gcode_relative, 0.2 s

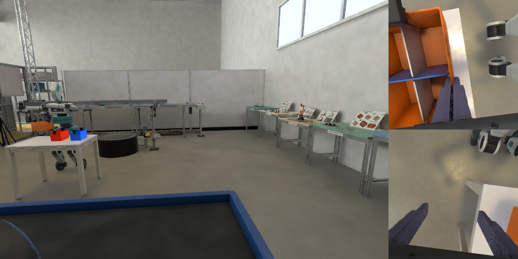R 441 -327 202, 0 0 -100, -3 100 0, 100. L 431 -3 166, 0 0 -100, -100 -3 0, 2. Base. Camera 3510 2144 596, -98 3 -19, 3 100 -1

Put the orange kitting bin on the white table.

T2 G91 G1 X0.0 Y0.0 Z0.0 A0.0 B0.0 C0.0 S0.0
M100 (base) 8.0 -0.1 2.2
